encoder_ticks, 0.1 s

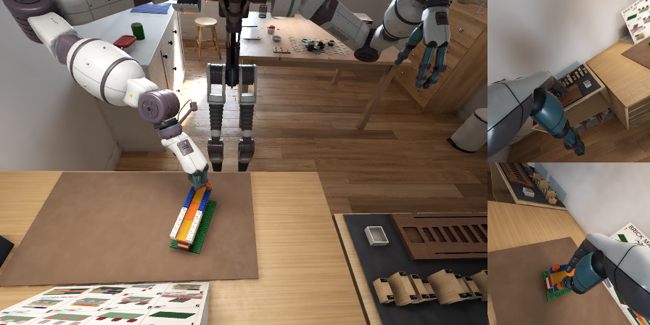R joints 98 52 -103 110 56 -42 38, 680 -136 143, 0 0 -100, 83 56 0, 3, tips 21 41 153, 24 74 155, 9 54 93. L joints 9 60 45 127 71 -100 14, 454 544 413, 0 0 -100, -100 0 0, 119, tips 21 13 152, 30 -130 154, 6 -130 154. Torso joints 531. Base. Camera 1140 -51 748, -66 9 -74, 6 100 6
3161,2639,876,3296,2687,1571,2483,3,21,41,153,24,74,155,9,54,93,2145,2725,2557,3493,2854,907,2204,119,21,13,152,30,-130,154,6,-130,154,531,0,0,2048

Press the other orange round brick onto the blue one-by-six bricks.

3158,2638,876,3295,2684,1573,2485,2,21,42,153,24,75,154,9,54,93,2146,2726,2556,3493,2854,907,2205,119,21,13,152,30,-130,154,6,-130,154,530,0,0,2048
